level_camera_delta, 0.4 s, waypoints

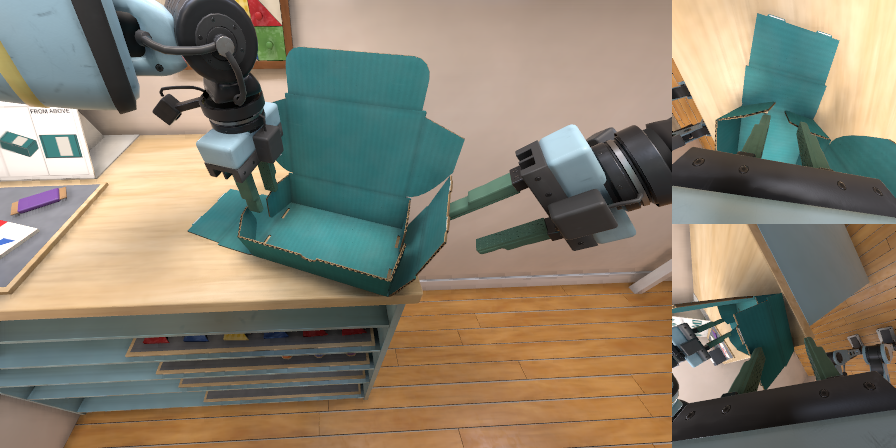R 166 230 219, -63 74 22, 70 67 -24, 56. L -114 261 319, 2 100 7, 32 -8 94, 38. Base. Head -3 46. Camera 1182, 0 72 70, 100 0 0

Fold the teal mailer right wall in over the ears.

R484497506499500495510 L500501500500500500500 B500500500
